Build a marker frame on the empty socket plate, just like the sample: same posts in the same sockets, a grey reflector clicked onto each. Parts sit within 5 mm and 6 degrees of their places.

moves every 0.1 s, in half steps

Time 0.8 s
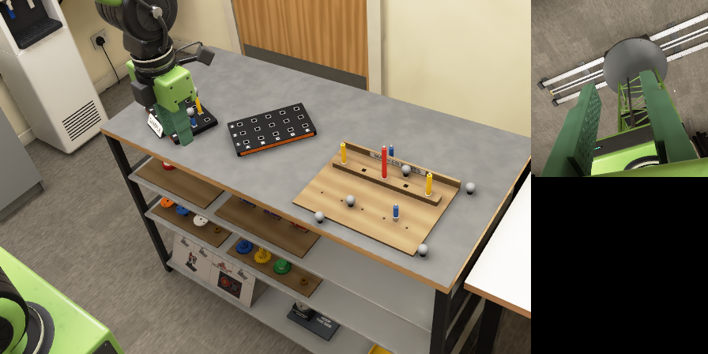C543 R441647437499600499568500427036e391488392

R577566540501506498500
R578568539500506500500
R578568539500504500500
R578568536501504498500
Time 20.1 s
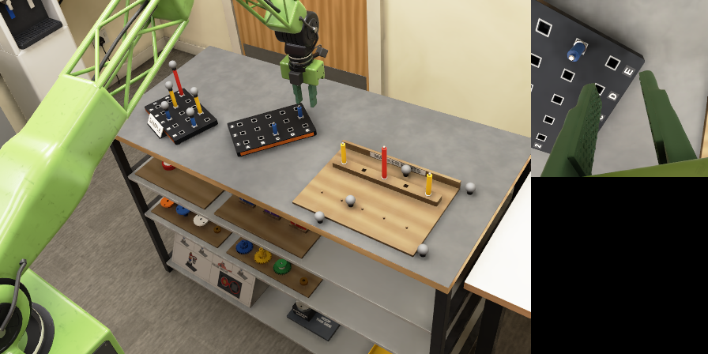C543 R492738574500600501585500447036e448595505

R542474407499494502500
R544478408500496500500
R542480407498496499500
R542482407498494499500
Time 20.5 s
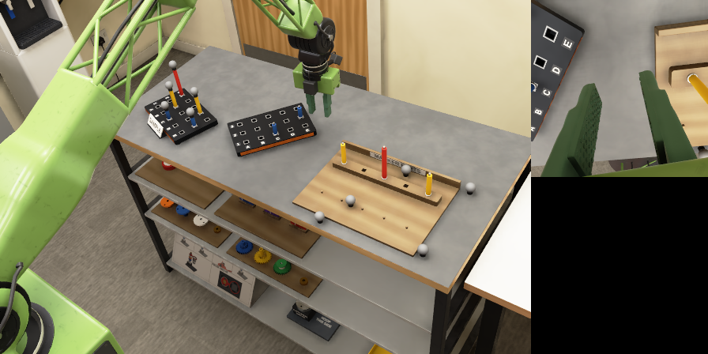C543 R501733554500600500587500450036e455583495

R544484408499494502500
R541486408499494502500
R538494416
R534506428498496499500
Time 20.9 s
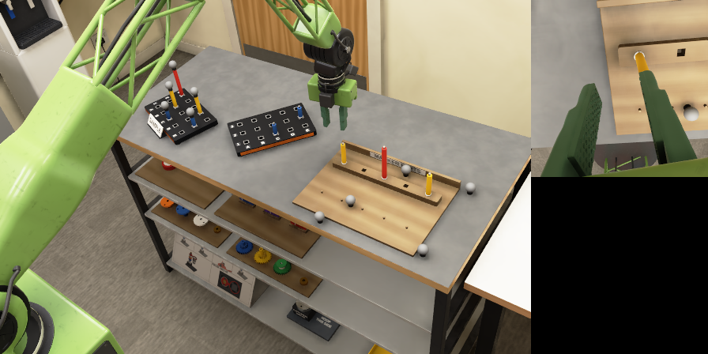C543 R509731536500600500588500453036e463576484

R523516450
R511522476500498500500
R502520494
hold
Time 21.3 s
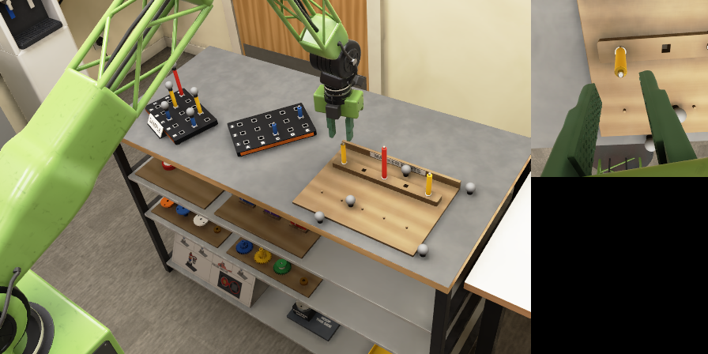C543 R511735531500600500589500455036e467577481

hold
hold
R500500500
R500508500
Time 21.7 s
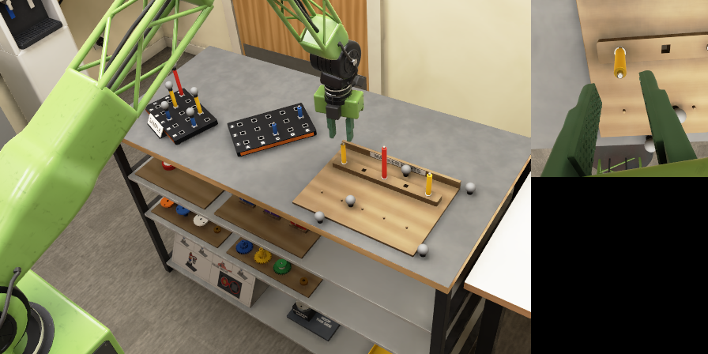C543 R511735531500600500589500454036e467577481

R502522501
R505538504
R503548502
R502546501
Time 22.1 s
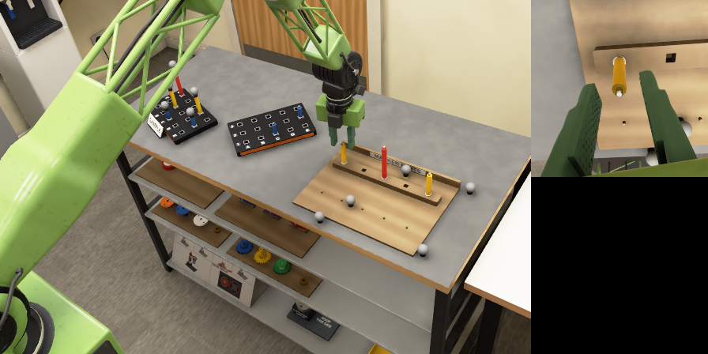C543 R512743531500600500589500454036e469583483

R502536501
R502522501
hold
hold
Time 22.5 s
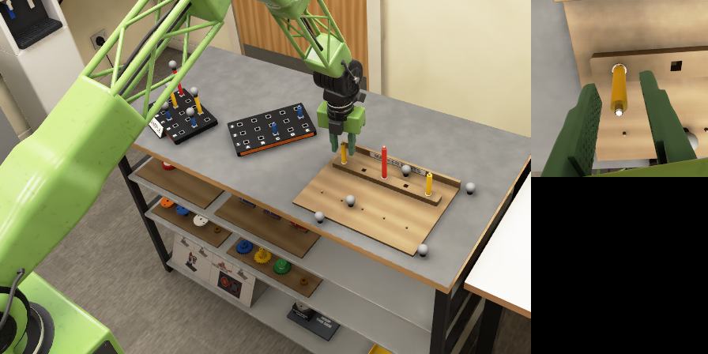C543 R512747531500600500589500454036e470587485

hold
R500500500500500500464
R500500500
hold
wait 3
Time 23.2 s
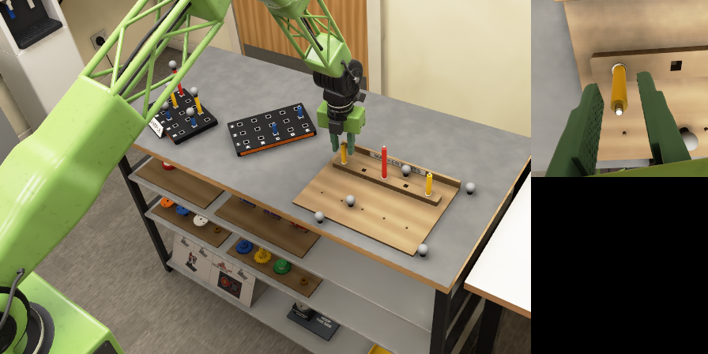C543 R512747531500600500589500454026e470587485

hold
hold
hold
hold
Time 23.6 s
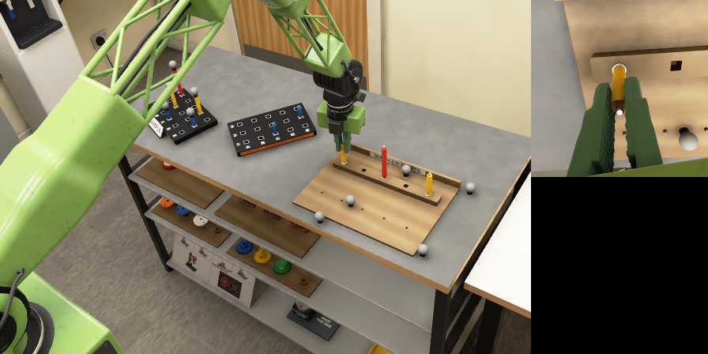C543 R512747531500600500589500454011e470587485

R500498500
R500484500
R499468502
R488454516500506500500
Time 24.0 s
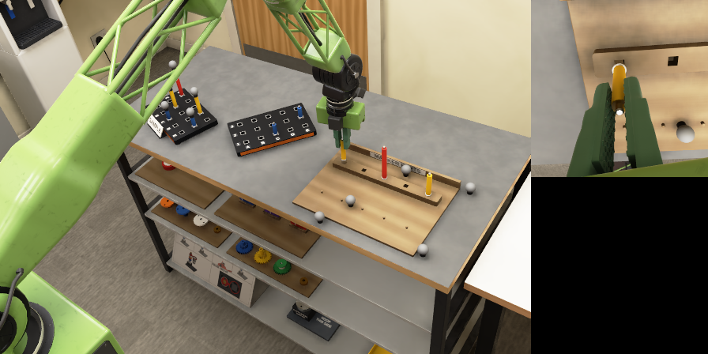C543 R512743531500600500589500454011e469584484

R477452538500512500500
R461462563500518500500
R450476577499522502500
R445486587500524500500
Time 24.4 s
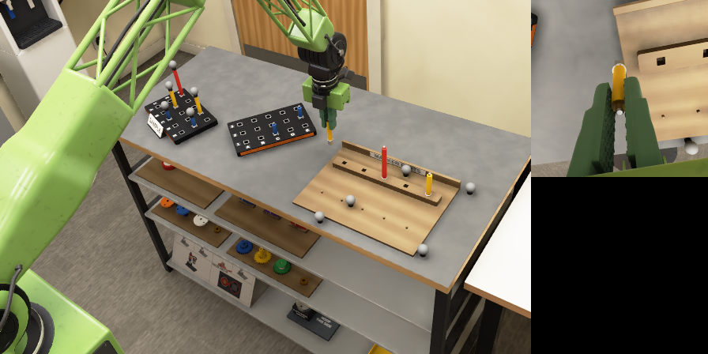C543 R503735546500600500581500442011e461581489

R444488588500526500500
R441490589500526500500
R443492590500524500500
R444492588501524498500
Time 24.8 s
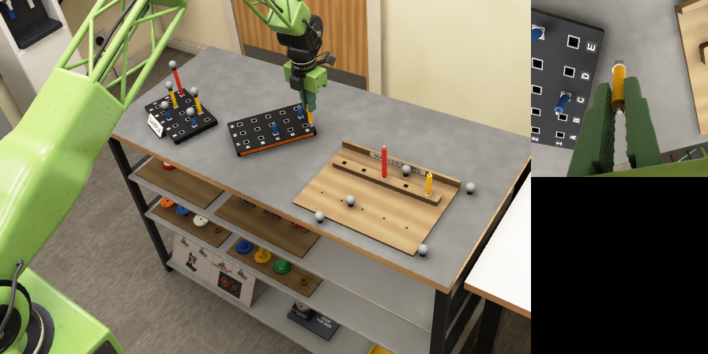C543 R491733564500600500569500428011e450584498

R444492588501524498500
R444496588500524500500
R444500588502524501500
R443504587502524501500
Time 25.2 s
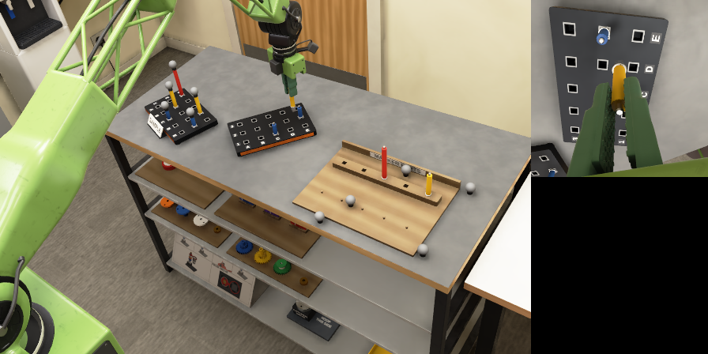C543 R479733583500600500555500416011e441590507

R445510584500524500500
R459530564500522500500
R473542542503516500500
R488540519503508500500
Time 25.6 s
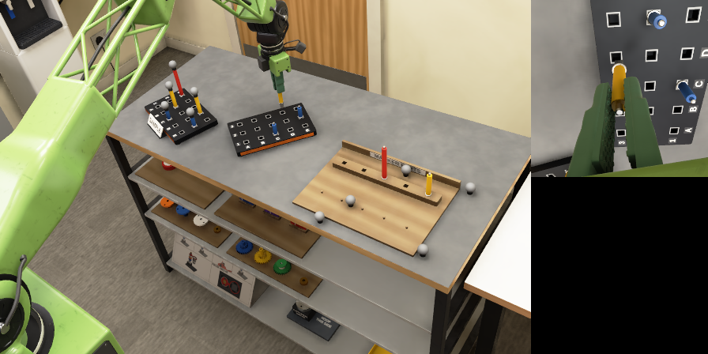C543 R472739596500600500543500410011e434601515

R495530506
R500518500
hold
hold
hold
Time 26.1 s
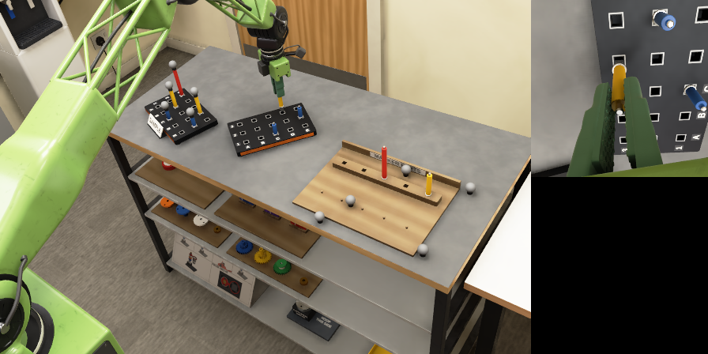C543 R472742596500600500543500409011e434604516

hold
R500506500500502500500
R502510501
R502514501
R500514500
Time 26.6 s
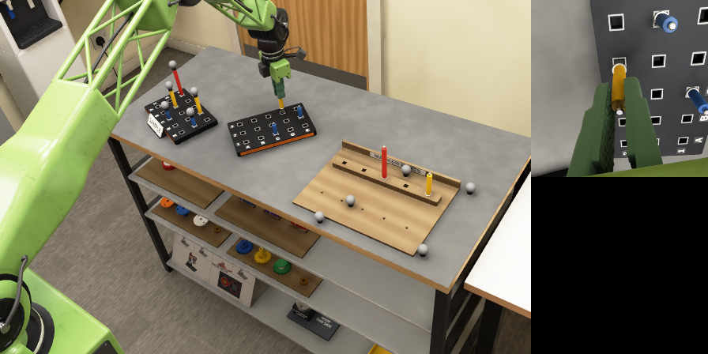C543 R472744596500600500542500409011e434605517

R500518500
R500522500
R500520500
R500512500498500499500
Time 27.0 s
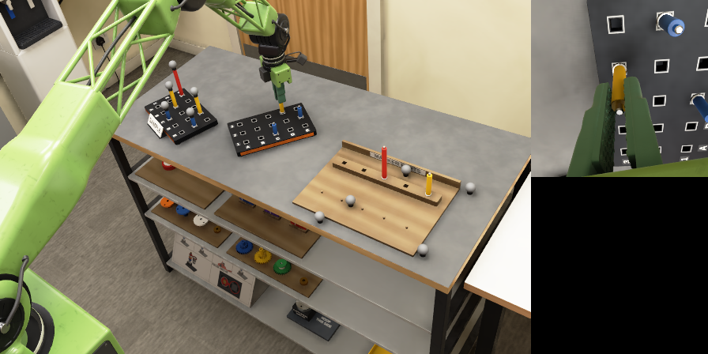C543 R472748596500600500542500409011e435608517

hold
R500504500
hold
hold
R500504500500500500525
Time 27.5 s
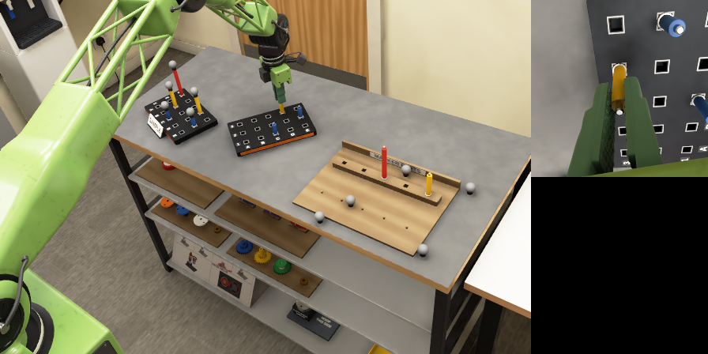C543 R472748596501600500542499409011e435609518

hold
hold
hold
hold
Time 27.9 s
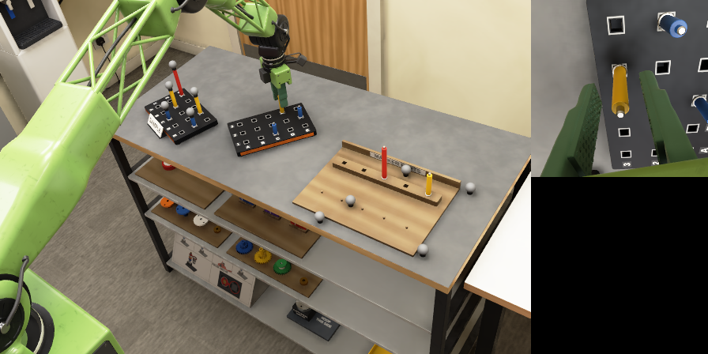C543 R472748596500600500542499409036e435609518

hold
R500498500
hold
R500488500
R500474500
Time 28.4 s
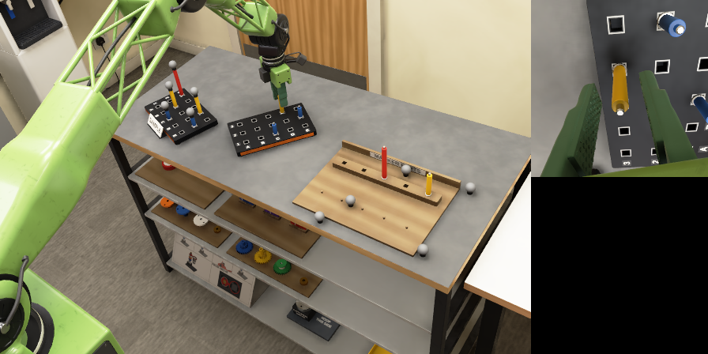C543 R472748596500600500542499409036e434608518

R505452496
R514432491
R537430478
R564444458
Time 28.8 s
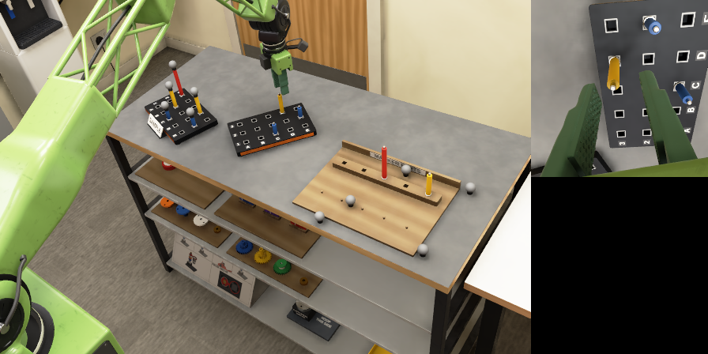C543 R475735594501600500542500409036e436598514

R583468439
R589480431
R587486427
R585490426
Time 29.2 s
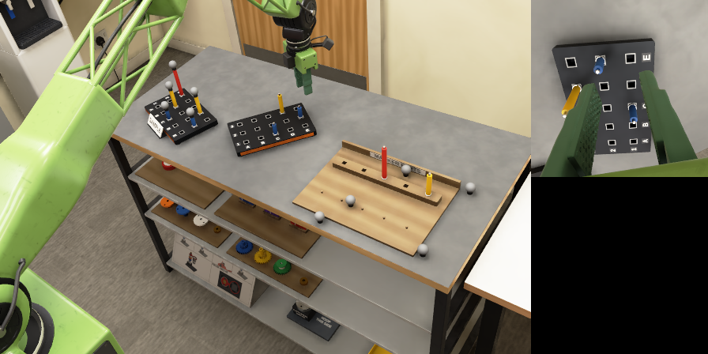C543 R493730580500600500542500409036e447592504

R583494422
R583496419
R581496418
R578498419
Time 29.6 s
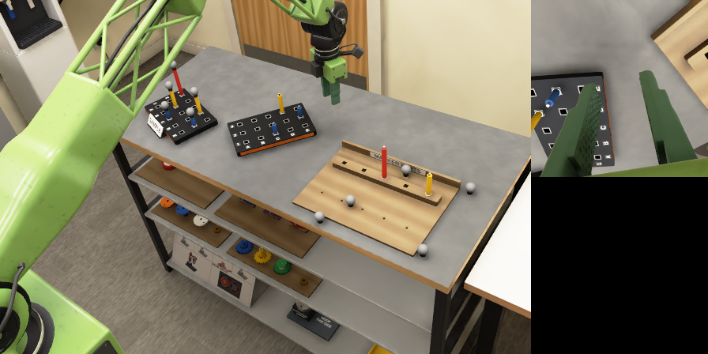C543 R510729562500600500542500409036e459588494

R577498417
R576500415
R575500413
R573502412
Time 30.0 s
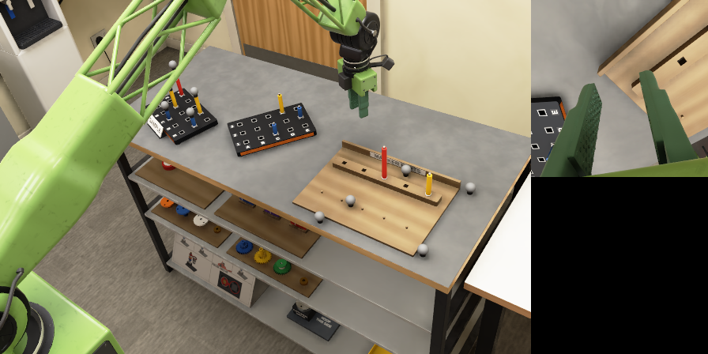C543 R526728544500600500542500409036e470585483

R570502413
R570500410
R568502409
R567502407
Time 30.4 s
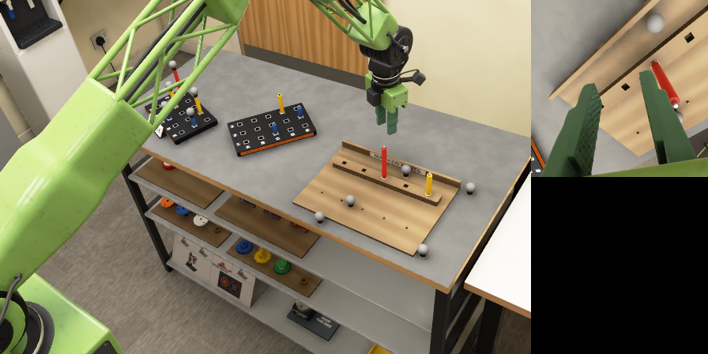C543 R541729525500600500542500409036e481583471

R565506406
R561506405
R554510408
R544514418
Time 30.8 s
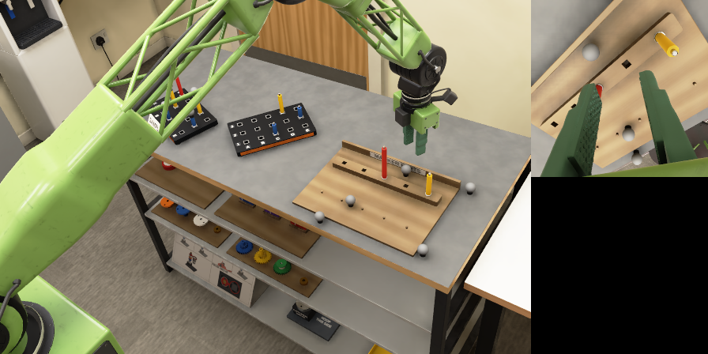C543 R554730505500600500542500409036e490582459

R531520438
R518526466
R505522486
R500510497500500500500
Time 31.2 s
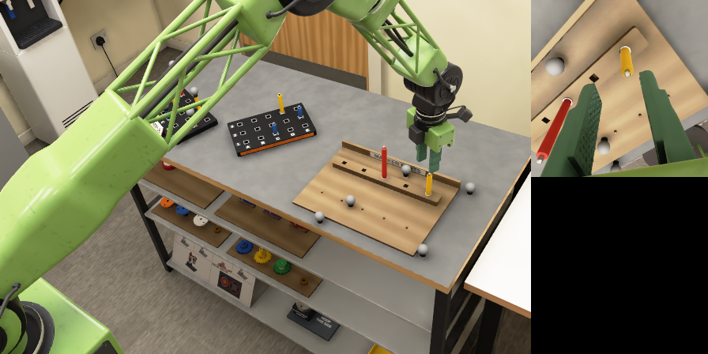C543 R558735496500600500542500409036e495584454

hold
hold
hold
R505514496
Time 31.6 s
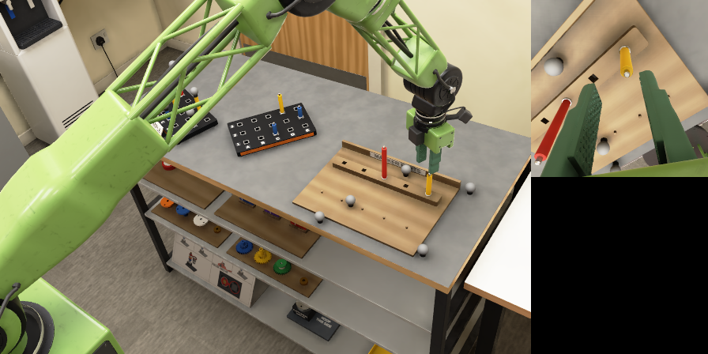C543 R558735496500600500542500409036e495584454

R509528492
R509546492
R505550494
R502544497
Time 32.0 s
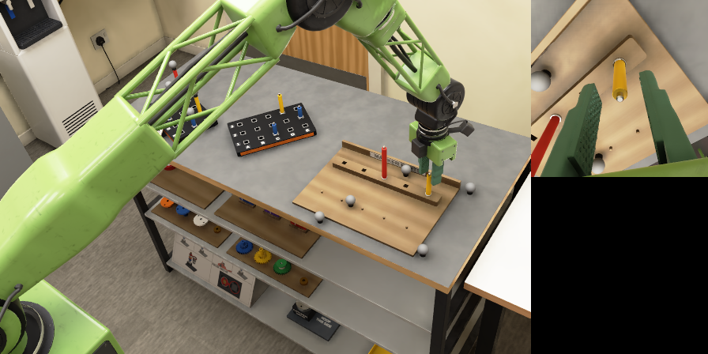C543 R559744494500600500542500409036e498591454

R500530500
R500514500
hold
hold
hold
